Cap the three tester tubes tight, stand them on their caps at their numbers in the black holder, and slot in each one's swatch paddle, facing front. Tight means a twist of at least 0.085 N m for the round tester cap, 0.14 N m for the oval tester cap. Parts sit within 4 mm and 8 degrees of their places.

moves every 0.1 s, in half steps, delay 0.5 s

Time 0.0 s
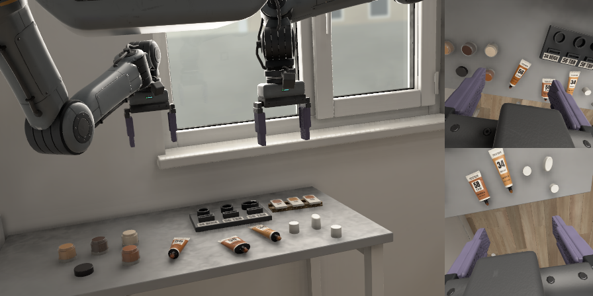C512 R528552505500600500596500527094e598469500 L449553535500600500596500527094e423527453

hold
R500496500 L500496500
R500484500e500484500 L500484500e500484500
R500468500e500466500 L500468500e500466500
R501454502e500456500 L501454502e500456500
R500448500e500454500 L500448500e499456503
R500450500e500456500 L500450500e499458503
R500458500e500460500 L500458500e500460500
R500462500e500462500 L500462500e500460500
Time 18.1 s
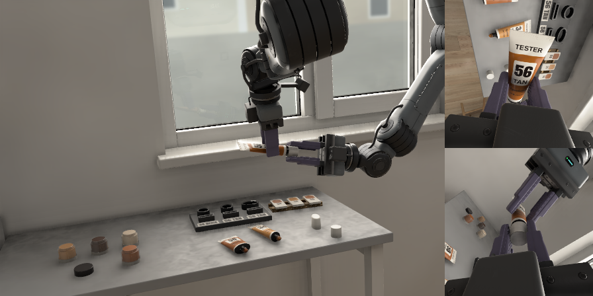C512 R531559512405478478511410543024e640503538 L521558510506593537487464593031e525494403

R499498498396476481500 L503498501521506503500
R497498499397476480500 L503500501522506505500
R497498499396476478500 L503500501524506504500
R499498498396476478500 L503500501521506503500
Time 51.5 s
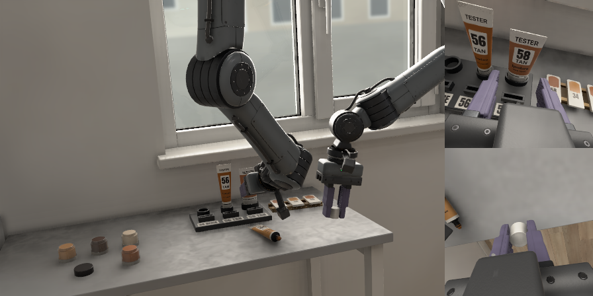C512 R555600512477597496596523516024e646501521 L511593549475548584596500529056e495511446

R493452507526472571500 L507506455438494477500
R494452509529478572500 L508504452437496478500
R495450508533484571500 L507504451437494478500
R495450508534488573500 L509502450438494477500
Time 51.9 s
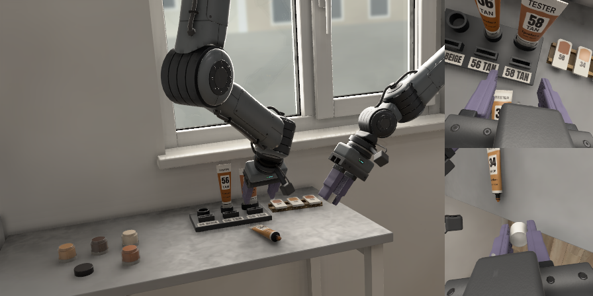C512 R552590513436575486563562546024e658493532 L513596539484583554595497532060e487509439

R498450508534494573500 L511502450438494477500
R498456508531500563500 L510506460449496483500
R499466506524502549500 L510512475466498488500
R499478503516502533500 L508516486481498493500
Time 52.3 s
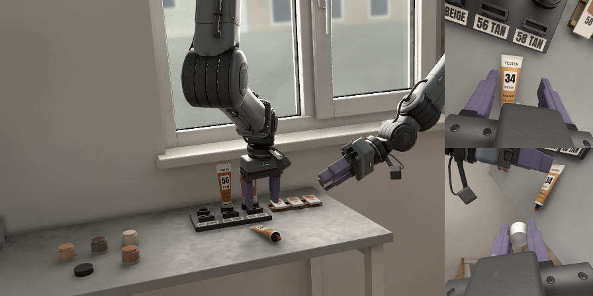C512 R550579514409536479513572568024e658492538 L514597529498599511593498537060e497511440

R500488500508502521500 L504514495
R501494502504502510500 L503510501
L500504500
R500500500500500500500
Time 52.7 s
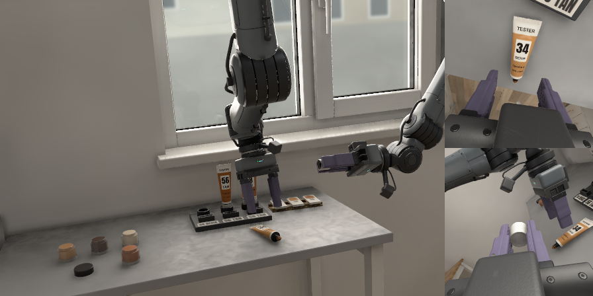C512 R549569516403492477476549584024e651497538 L516597519514594470591500541060e514512452

hold
hold
hold
L502518499
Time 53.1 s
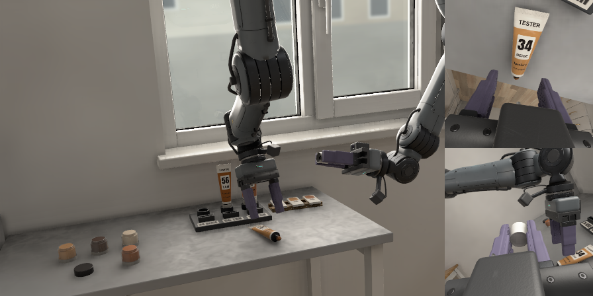C512 R549565516406476478470538588024e646500537 L517600517517591462591500541060e514511457

L501534497
L500538500
L498536501500500500460
L500534500500500500460
L500530500502500499460
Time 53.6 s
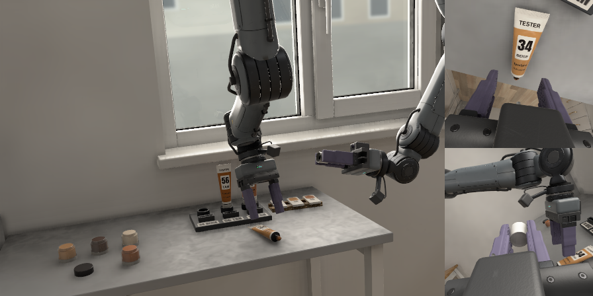C512 R549565516406476478470538588024e646500537 L517600517517591462591500541060e514511457

L500518500
hold
L501498502500500500460
L502500499500500500468
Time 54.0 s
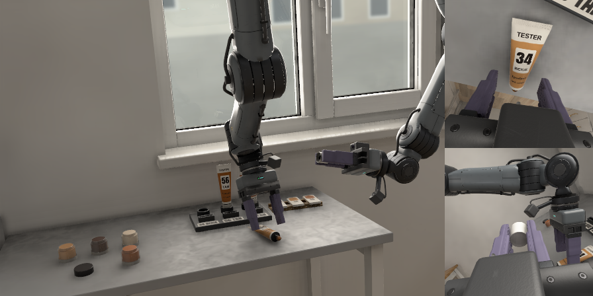C512 R549565516405476478470538588024e646500537 L517608517517591462591501541060e512511461

L500500500
hold
hold
hold
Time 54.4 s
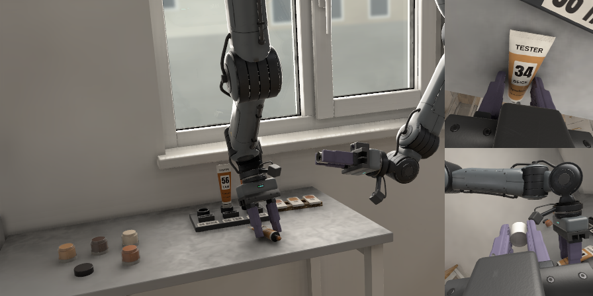C512 R549565516405476478470538588024e646500537 L517612517517591462591500541032e511511463

R500500500528506506500 L502478499500498500500
R497498499556514514500 L502452499501494502500
R496498500578520519500 L505432497507480503500
R494498499592524522500 L507420493512462504500
R494498499597526522500 L509418487516448507500
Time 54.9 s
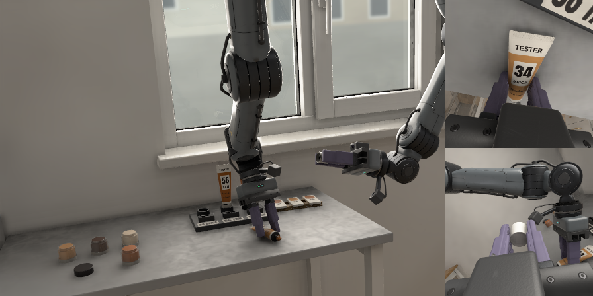C512 R549565516406476478470538588024e646500537 L517612517517591462591500541031e511511463

R494498499598528524500 L509422485520440509500
R494498499599528525500 L508424486520436509500
R494498499599526523500 L506424487520434509500
R493498500599528523500 L507424489523434509500
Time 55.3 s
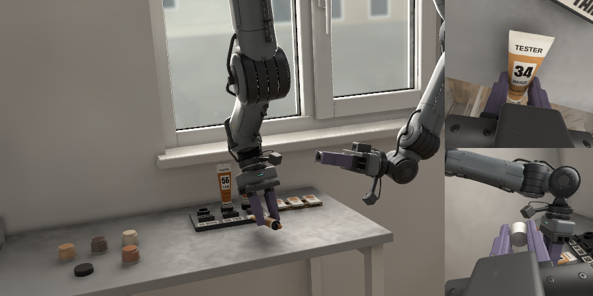C512 R549565516406476477477500597024e645500538 L518603517519592466588499548031e515511455

R493498500598528524500 L507424489523434509500
R482494495589524522500e467512504 L504424488521434508500
R473492495576520519500e466512510 L502428492521438508500
R466488495545512512500 L503440493519450507500
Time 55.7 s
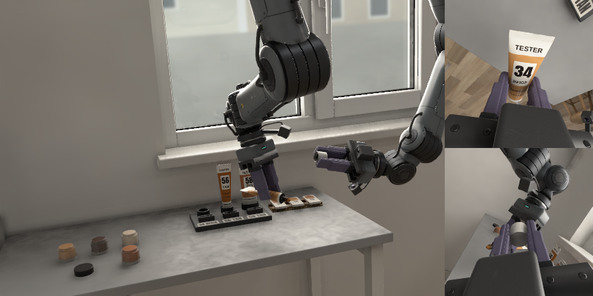C512 R548565516406475478502430572024e642502540 L519585514523597489560495580031e527508435

R465490494515506505500 L500458493513464506500
R473492495 L501474494508478502500
R486496497 L501486494503488501500
R496500498 L505496497500494500500
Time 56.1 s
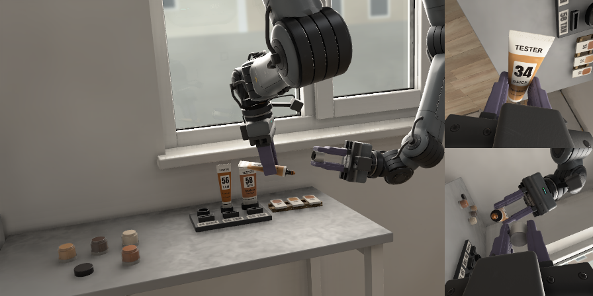C512 R546564515406475478525403505024e637504541 L521568512515598515515483597031e528501415

L498500501
hold
hold
R491494496502498499500
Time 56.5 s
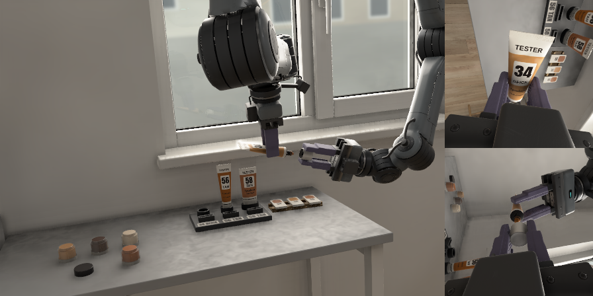C512 R538562514406473478530406484024e632505543 L520558510505596529488472595031e503500408

R480490494
R475490497500498500500
R477492493500498500500
R478494495
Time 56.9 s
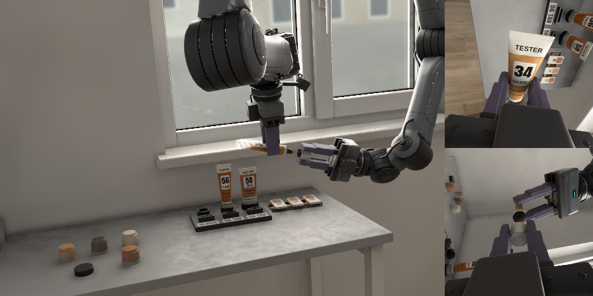C512 R538562514406474478530406484024e632505543 L521558510504596529485472595031e500500409

R479494497497500499500
R488496496483496496500 L500500500504502500500e499492491
R496500498464490492500 L502500499508502502500e503488482
R499498498435482487500 L502500499514504503500
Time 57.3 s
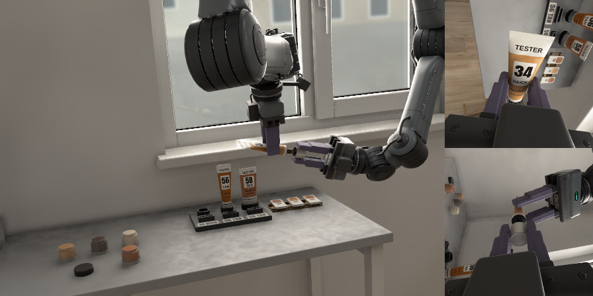C512 R535561513406474477530406483024e630505545 L521558510504596529485472595031e500500409

R500498500412476480500 L503500501519506504500
R499500498401472477500 L502500499522506505500
R497500499398472477500 L501500502522506505500
R497498499398472477500 L501498502521508503500
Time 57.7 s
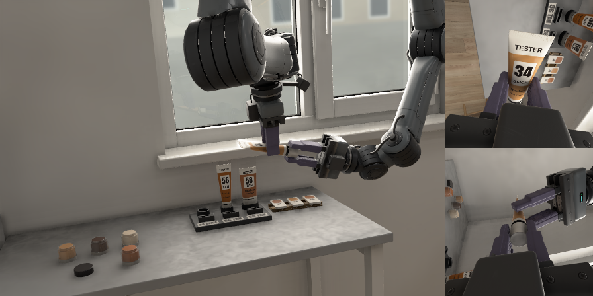C512 R531559512406475477529405489024e629506546 L521558510504595530486471595031e499500408

R500498500398474477500 L503498501521508503500
R499500498398472477500 L502500499521506503500
R499500498398472477500 L503500501520506506500
R498500501400472476500 L501498502520506506500
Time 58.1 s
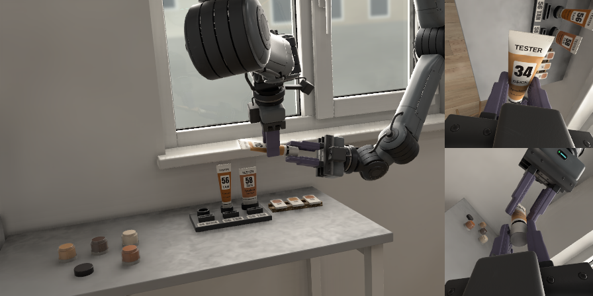C512 R531559512406474476511414550024e632505544 L521558510502591542490458590031e500495401

R499500498400472476500 L503500501521506503500
R499500498400472476500 L500500500522506505500
R499498498398474477500 L500498500522508505500
R499500498398474477500 L501498502521508503500
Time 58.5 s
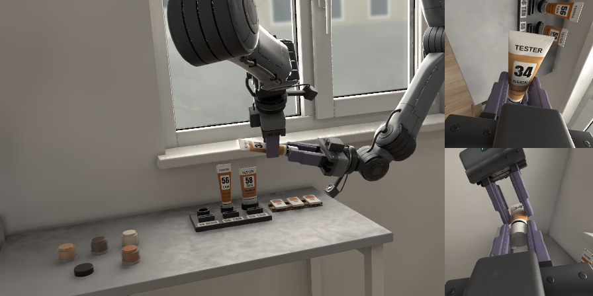C512 R530559512406473477483474595024e636504540 L521557510501583556496444582031e496490396

R497500499398472477500e500502486 L500500500519506504500
R500500500398472477500 L501500502520506506500
R500500500400472476500 L501500502522506505500
R499500498398472477500 L500500500522506505500
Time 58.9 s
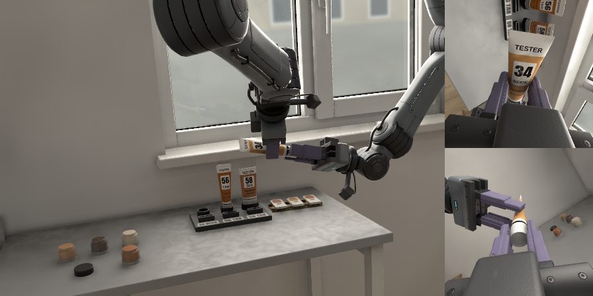C512 R530559512406474477466551579024e638504536 L521557510500572569502431572031e493487393

R499500498398472477500 L498500501520506506500
R500500500399472479500 L500500500520506506500
R500500500399472479500 L500500500520506506500
R498500501401472477500 L498500501519506504500
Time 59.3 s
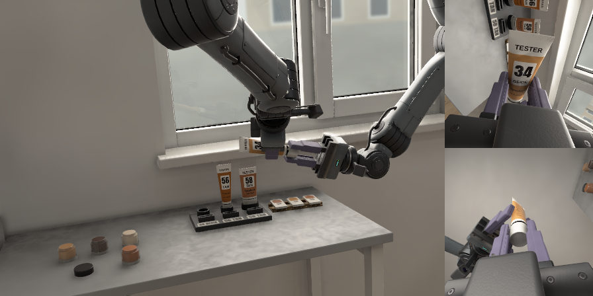C512 R530559512406474478471595512024e639504532 L521557510502560580509420560031e490485392

R498498501400472476500 L498500501519508504500
R500498500398472477500 L500500500520508506500
R500500500402472479500e485506488 L500500500520506506500
R500500500424478484500 L500500500515504505500
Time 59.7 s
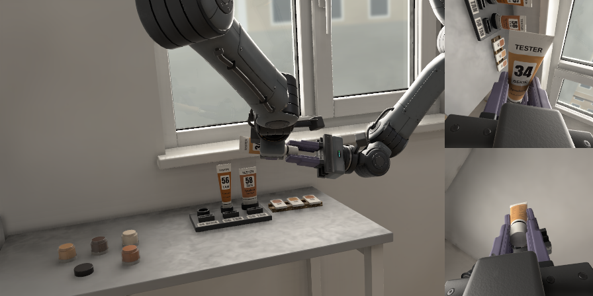C512 R530559512406474478490583444024e638505527 L521557510503548588513413547031e489485392

R501500502450486489514e484504486 L501500502509504504500
R500500500474492493500
hold
hold
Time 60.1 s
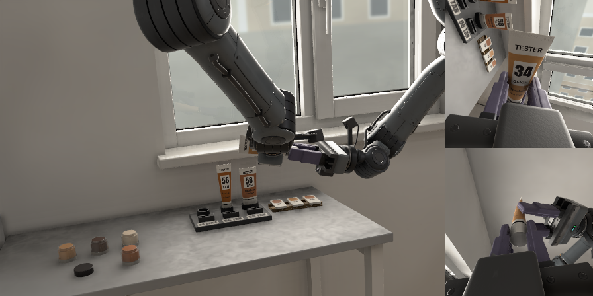C512 R530559512406475478520510403024e635506521 L521557510506531595519406529031e488486393

R500500500500500500500 L500500500
hold
R500500500508502502500
R500500500547512511500
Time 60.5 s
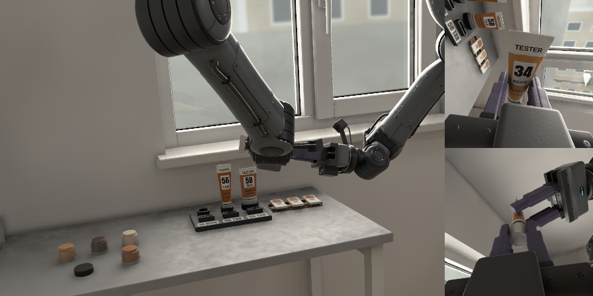C512 R530559512406475477530467411024e632507519 L521557511508523597522405521031e488487394

R500500500587524521500
R501500502606530525500 L500500500502500499500
R500500500609530526500
R500500500609530526500
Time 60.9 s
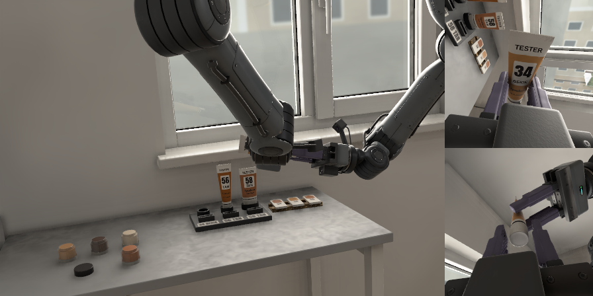C512 R530559512406475477531466411038e632507519 L521557511508523597522405521031e488487394

R501500502608530524500
R500500500608530524500
R500500500608530524500
R498500501609530526500
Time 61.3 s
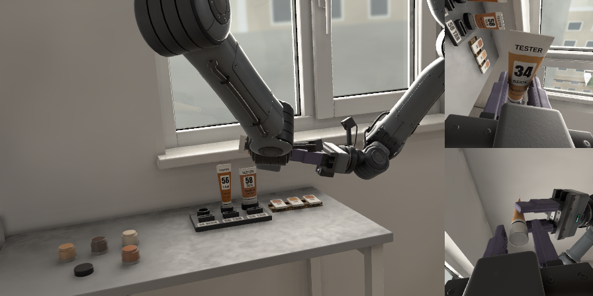C512 R530559512406474477520512403038e635506522 L521557511508523597522405521031e488487394

R500500500609530526500
R500500500608530524500
R500500500608530524500
R500500500608530524500
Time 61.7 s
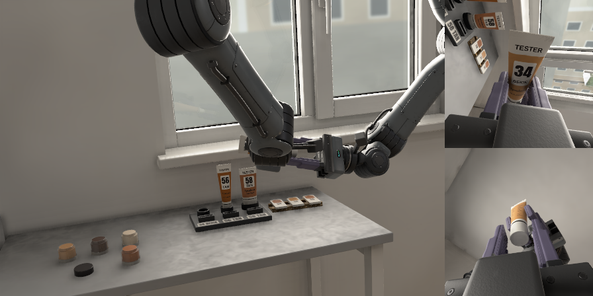C512 R530559512406474477488587452038e638505527 L521557511508523597522405520031e488487394

R500500500600528524462
R499500498567520517500
R500500500530510507500
R502500499510502501500
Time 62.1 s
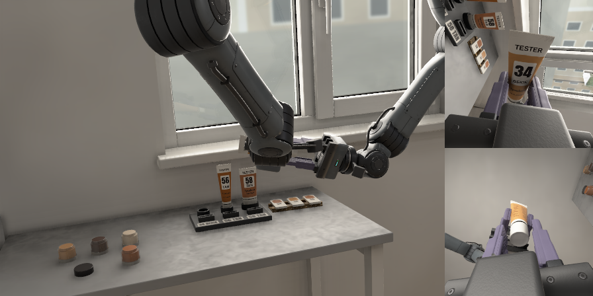C512 R530559512406473477467588535038e639504532 L521557511508523597522405520031e488487394

hold
hold
hold
hold
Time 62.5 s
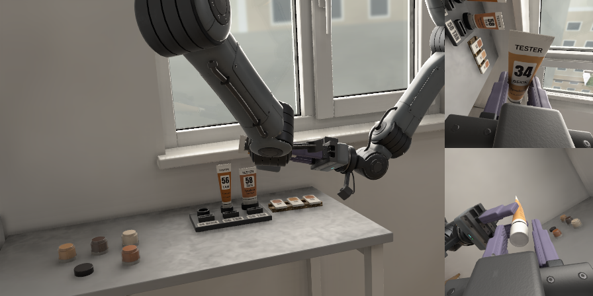C512 R530559512406473477468537587038e638504536 L521557511508523597522405520031e488487394

hold
R500500500475494494504
R500500500448486488500
R499500498423478482500e499500491
